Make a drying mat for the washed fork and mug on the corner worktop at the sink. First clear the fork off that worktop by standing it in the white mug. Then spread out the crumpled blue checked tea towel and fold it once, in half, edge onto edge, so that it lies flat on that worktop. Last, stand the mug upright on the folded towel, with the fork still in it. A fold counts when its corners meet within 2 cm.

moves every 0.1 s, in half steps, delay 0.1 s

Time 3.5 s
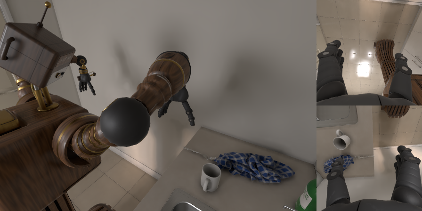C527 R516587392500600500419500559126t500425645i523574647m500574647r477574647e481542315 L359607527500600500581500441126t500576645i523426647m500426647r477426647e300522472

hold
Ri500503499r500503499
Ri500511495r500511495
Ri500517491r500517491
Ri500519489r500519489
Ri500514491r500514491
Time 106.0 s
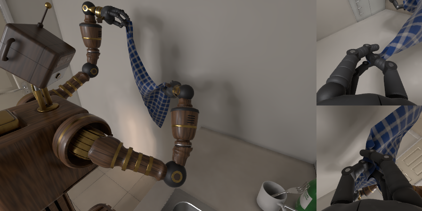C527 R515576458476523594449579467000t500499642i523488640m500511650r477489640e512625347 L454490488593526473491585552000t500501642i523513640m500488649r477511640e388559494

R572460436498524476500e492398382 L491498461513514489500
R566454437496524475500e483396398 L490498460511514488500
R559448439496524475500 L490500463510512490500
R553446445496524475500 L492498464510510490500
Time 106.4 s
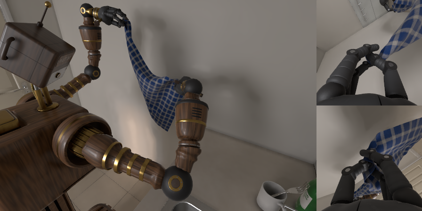C527 R530566444499528596459588474000t500500642i523488640m500511650r477489640e509602324 L452490480592521466503580559000t500501642i523513640m500488649r477512640e390562494

R537456460497516480500e480440460 L496498472508508493500
R518470476497510488500e492480487 L497500480505506496500
R513478485497508490500e475442467 L499500487504504498500
R510478490499506492500e462412457 L501500488502502497500
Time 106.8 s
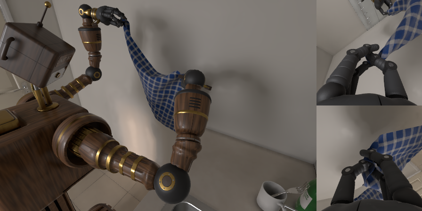C527 R537559438511530595467591475000t500500642i523488640m500511650r477489640e504588316 L453490475591519463509577563000t500501642i523513640m500488649r477512640e392564494

R501474488500506490500e470436473 L490498483504502495500
R500472483498506489500e481464486 L487496481505502496500
R507474483497508490500 L497498483504504498500
R514478488499508492500 L507500488502504497500
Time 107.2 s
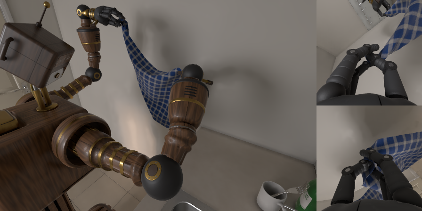C527 R537553435518530594473593475000t500500642i523488640m500511650r477489640e498577311 L450489471591518462512575565000t500501642i523513640m500488649r477512640e392564493

R516470485498508486500 L505502484504504495500
R513442475493514475500 L497500470508506493500
R508422469491518469500 L488496459509508491500
R505406456484520461500 L482496450510508490500
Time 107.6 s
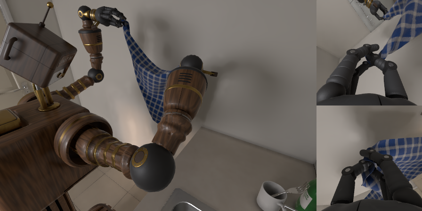C527 R542543430533530590487595473000t500500642i523488640m500511650r477489640e488561307 L451490465590515459519571567000t500501642i523513640m500488649r477512640e395566492

R512396449477522453500 L483498448511508488500
R522402437470522453500 L488502452511510488500
R531416416465524457500 L489504455511510488500
R534428393464524464500 L488502452511510488500
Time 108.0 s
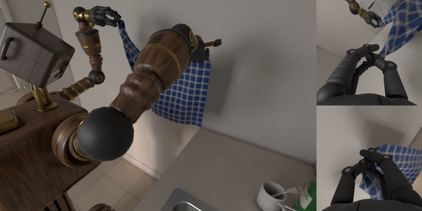C527 R547521415558533574513587452000t500500642i523488640m500511650r477489640e471541307 L448490454588511454530563572000t500501642i523513640m500488649r477512640e399569489

R528438377464526474500 L485500449511510488500
R521446369467526481500 L484502451509510487500
R516454370469526485500 L482502457508508489500
R510460378471526489500 L484502464507508490500
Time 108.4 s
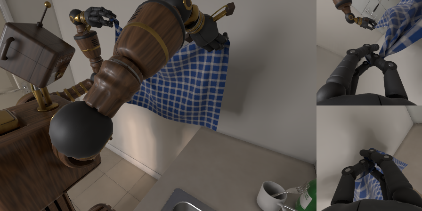C527 R552509386576538553515569429000t500500642i523488640m500511651r477489640e463539304 L444490444586506449540554574000t500501642i523513640m500488649r477512640e402571486

R502466385475524494500 L486504468506508492500
R496472393478522496500 L487504471506506492500
R492476402481520499500 L486502472506506492500
R489480413483518500500 L486502475505506494500
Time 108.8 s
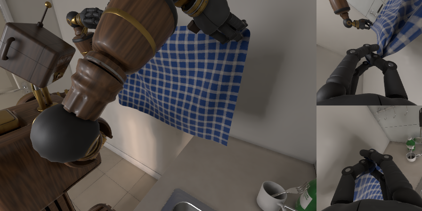C527 R552503362584542533505555417000t500500642i523488640m500512651r477489640e458539302 L441491437583503445547548574000t500501642i523513640m500488649r477512640e404573483

R488484422486516499500 L487502481505504494500
R487486433489514502500 L487502483504504495500
R489490445490512503500 L490502483504504495500
R490492453493510502500 L492500487t500483489
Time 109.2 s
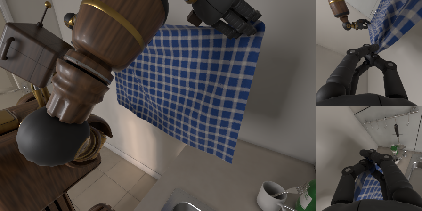C527 R549500346587545520495547412000t500500642i523488640m500512651r477489640e455538301 L439491432582501442551544574000t500499641i523513640m500487650r477512640e405574482

R490494463494508501500 L494500491501502496500
R493496472494506501500 L495500494
R495496484 L495500496
R498498493
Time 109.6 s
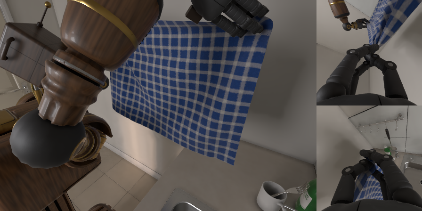C527 R548499339587547515491544411000t500500642i523488640m500512651r477489640e454539300 L438492431581500442553543573000t500499641i523513640m500487650r477512640e406574481

R498498499500502500500
R500500500 L500500500
hold
hold
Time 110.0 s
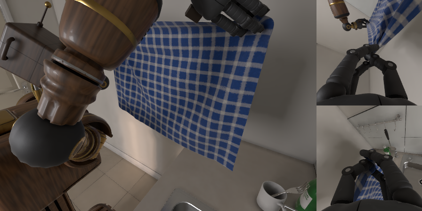C527 R548499339587547514491544411000t500500642i523488640m500512651r477489640e454539300 L438492431581500442553543573000t500499641i523513640m500487650r477512640e406574481

hold
hold
hold
hold
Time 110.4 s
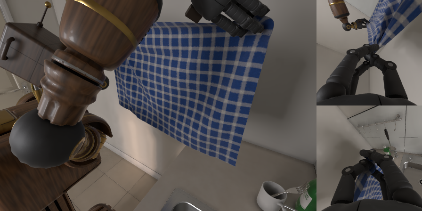C527 R548499339587547514491544411000t500500642i523488640m500512651r477489640e454539300 L438492431581500442553543573000t500499641i523513640m500487650r477512640e406574481

hold
hold
hold
hold
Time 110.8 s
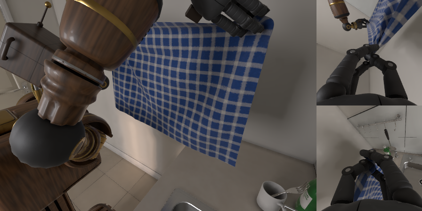C527 R548499339587547514491544411000t500500642i523488640m500512651r477489640e454539300 L438492431581500442553543573000t500499641i523513640m500487650r477512640e406574481

hold
hold
hold
hold
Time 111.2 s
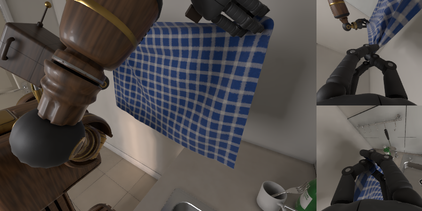C527 R548499339587547514491544411000t500500642i523488640m500512651r477489640e454539300 L438492431581500442553543573000t500499641i523513640m500487650r477512640e406574481

hold
hold
hold
hold
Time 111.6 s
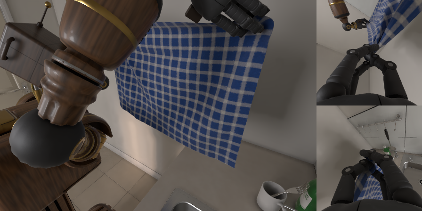C527 R548499339587547514491544411000t500500642i523488640m500512651r477489640e454539300 L438492431581500442553543573000t500499641i523513640m500487650r477512640e406574481

hold
hold
hold
hold
